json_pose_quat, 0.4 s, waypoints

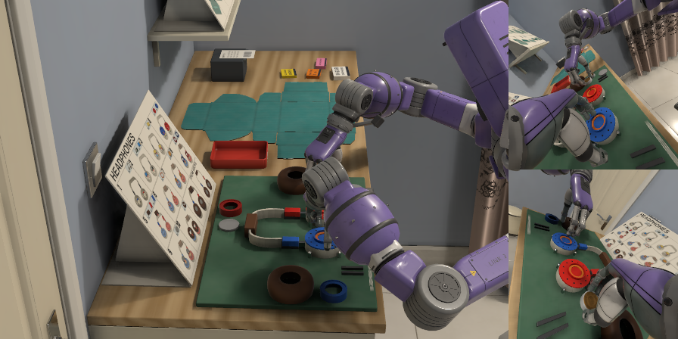R 519 -134 59, 3 3 -100, 71 71 5, 33, tips 15 22 124, 24 70 125, 6 71 125, -10 42 56. L 516 98 77, 0 -3 -100, -12 99 -3, 66, tips 15 -6 124, 23 -88 126, 6 -87 125, -10 -40 66. Base. Camera 537 1467 988, 8 -87 -48, -100 -8 -3
{"right": {"position": [0.519, -0.134, 0.059], "rotation": [0.008, 0.382, 0.924, 0.022], "gripper": 0.033, "thumb": [0.015, 0.022, 0.124], "index": [0.024, 0.070, 0.125], "middle": [0.006, 0.071, 0.125], "ring": [-0.010, 0.042, 0.056]}, "left": {"position": [0.516, 0.098, 0.077], "rotation": [0.000, -0.059, 0.998, -0.016], "gripper": 0.066, "thumb": [0.015, -0.006, 0.124], "index": [0.023, -0.088, 0.126], "middle": [0.006, -0.087, 0.125], "ring": [-0.010, -0.040, 0.066]}, "base": [0.000, 0.000, 0.000]}

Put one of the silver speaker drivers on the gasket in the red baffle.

{"right": {"position": [0.517, -0.107, 0.072], "gripper": 0.019, "thumb": [0.016, 0.035, 0.122], "index": [0.023, 0.062, 0.123], "middle": [0.006, 0.065, 0.123]}, "left": {"position": [0.510, 0.147, 0.080], "rotation": [0.000, -0.067, 0.998, -0.021], "gripper": 0.067}}
